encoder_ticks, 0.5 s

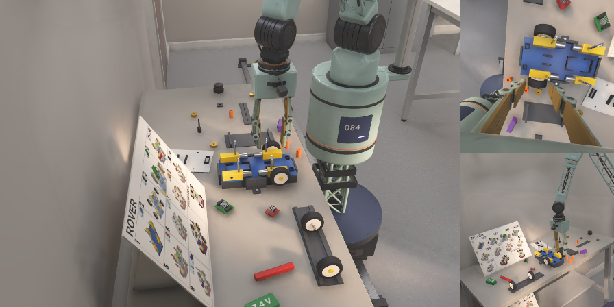R joints 47 25 136 0 18 -48, 377 -376 80, 0 0 -100, 2 -100 0, 67. Torso joints 103. Base. Camera 1445 -585 798, -81 6 -58, 9 100 -3
2584,2335,3598,2043,2256,1505,67,103,0,0,2048

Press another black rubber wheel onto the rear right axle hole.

2519,2292,3511,2048,2391,1566,71,104,0,0,2048
